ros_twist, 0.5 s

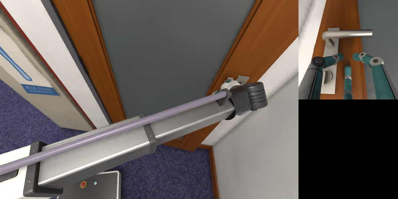R 435 -887 1059, 66 -27 -70, 65 67 36, 31, tips 0 -22 146, 19 11 146, -23 13 147. Camera 55 -494 1542, 60 -5 -80, -10 -100 -1

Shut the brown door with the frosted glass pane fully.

twist: {linear: {x: 0.074, y: -0.027, z: 0.000}, angular: {x: 0.00, y: 0.01, z: 0.04}}
gripper: {position: 0.028}
thumb: {thumb_x: 0.000, thumb_y: 0.000, thumb_z: 0.000}
index: {index_x: 0.000, index_y: 0.000, index_z: 0.000}
middle: {middle_x: 0.005, middle_y: -0.001, middle_z: -0.001}
